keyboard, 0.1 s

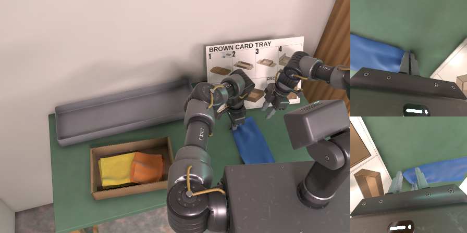R 363 1137 892, -27 96 -7, 26 0 -97, 34. L 228 1189 857, 7 100 -2, -26 4 96, 3. Base. Camera 1203, -2 79 61, 100 2 0

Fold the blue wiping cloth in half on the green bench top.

R> a4 f2 l1 L> a1 x3
